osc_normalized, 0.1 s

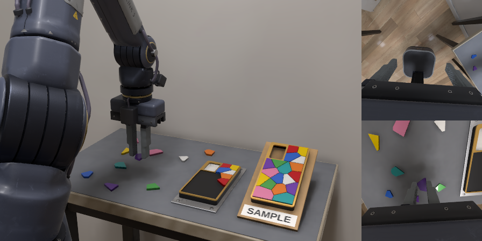R 351 -420 62, 1 0 -100, -73 -68 0, 20. L 446 -7 251, 0 0 -100, 0 -100 0, 110. Base. Camera -485 -191 437, 88 -35 -33, -37 -93 0

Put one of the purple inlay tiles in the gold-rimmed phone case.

[-0.131, -0.109, -0.001, 0.000, 0.000, 0.000, 0.73, 0.000, 0.000, 0.000, 0.000, 0.000, 0.000, -1.00, 0.000, 0.000, 0.000]
